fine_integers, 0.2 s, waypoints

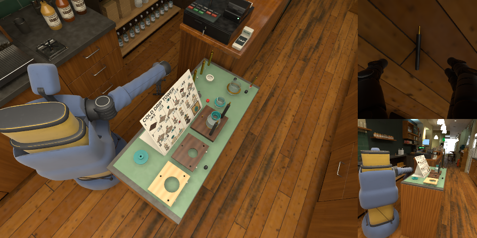R 726 -676 126, 0 0 -100, -99 14 0, 147, tips 0 -86 177, 15 84 179, -15 84 179. Base. Camera -626 -487 1910, 45 -17 -88, -21 -97 8
72558,-67596,12615,20621,-23666,-67,14676,0,-8554,17668,1517,8373,17852,-1517,8372,17858,0,0,0

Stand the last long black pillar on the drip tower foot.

72428,-67890,10607,20759,-23615,20,12715,0,-7626,17699,1517,7273,17852,-1517,7272,17858,-2,4,3
